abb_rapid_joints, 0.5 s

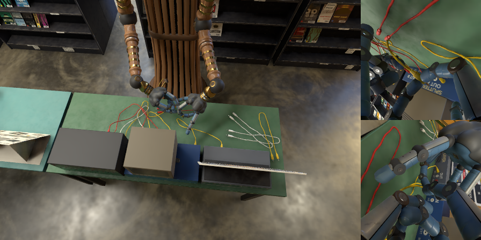R joints -21 -14 6 94 69 -52 -25, 508 70 895, 35 84 -40, 87 -14 47, 0, tips 0 17 152, 17 0 179, 0 -24 111, -17 0 179. L joints 38 -13 -23 101 43 -78 -93, 546 110 885, 37 -65 -66, -14 67 -73, 5, tips 0 13 161, 120 0 176, 0 -12 161, -123 0 175. Torso joints 588. Base. Camera 1105 190 2061, -41 -7 -91, -10 99 -3
T_ROB_R: MoveAbsJ [-20.7,-13.7,6.0,93.8,68.8,-51.9,-24.8], vmax, fine, tool0;
T_ROB_R: g_MoveTo 0.0;
T_ROB_R: Set_thumb [0.0,16.9,152.4];
T_ROB_R: Set_index [17.4,-0.1,178.6];
T_ROB_R: Set_middle [-0.1,-23.8,111.1];
T_ROB_R: Set_ring [-17.1,0.0,179.1];
T_ROB_L: MoveAbsJ [37.9,-13.0,-23.3,101.0,42.5,-78.3,-93.0], vmax, fine, tool0;
T_ROB_L: g_MoveTo 4.8;
T_ROB_L: Set_thumb [0.0,12.7,161.2];
T_ROB_L: Set_index [120.3,0.0,175.8];
T_ROB_L: Set_middle [-0.1,-11.8,160.8];
T_ROB_L: Set_ring [-122.6,-0.2,174.9];
Set_torso [588.1];
Set_base [0.0,0.0,0.0];

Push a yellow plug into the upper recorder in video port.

T_ROB_R: MoveAbsJ [-21.1,-13.6,1.0,92.7,65.8,-41.7,-17.2], vmax, fine, tool0;
T_ROB_R: Set_thumb [0.0,19.0,150.6];
T_ROB_R: Set_index [17.3,-0.2,178.6];
T_ROB_R: Set_middle [-0.1,-25.7,113.1];
T_ROB_R: Set_ring [-17.8,0.7,179.3];
T_ROB_L: g_MoveTo 0.0;
T_ROB_L: Set_thumb [0.0,6.8,157.0];
T_ROB_L: Set_index [120.2,0.0,175.9];
T_ROB_L: Set_middle [-0.1,-2.8,154.4];
T_ROB_L: Set_ring [-128.7,-0.2,170.6];
Set_base [-0.1,0.0,0.0];
